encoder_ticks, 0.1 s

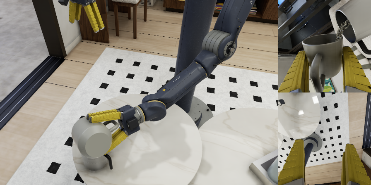R joints 71 35 -84 104 109 -108 91, 558 -161 904, 0 0 -100, 20 -98 0, 110. L joints 24 6 -18 45 2 26 61, 787 192 724, 98 -18 0, 8 45 -89, 98. Camera 974 606 1325, -50 -53 -68, -74 68 1
2861,2451,1093,3236,3287,817,3085,110,2326,2116,1848,2563,2074,2341,2740,98

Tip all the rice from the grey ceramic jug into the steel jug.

2861,2451,1093,3236,3287,817,3086,110,2325,2113,1851,2565,2069,2340,2729,89
